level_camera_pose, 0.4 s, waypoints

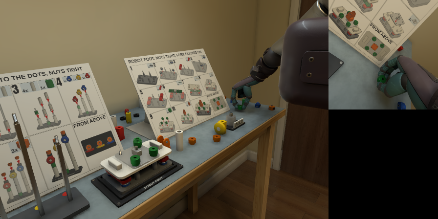R 311 302 905, 0 100 0, -71 0 71, 13, tips 15 33 124, 25 61 125, 6 60 125, -9 40 61, -21 40 55. Base. Camera 329, -2 31 95, 100 6 0
R578576476500600500429500571013t500500500i500500500m500500500r500500500l500500500 B500500500

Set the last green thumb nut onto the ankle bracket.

R571565469500600500400500504000t501511496i498491497m501495498r499501495l500500497
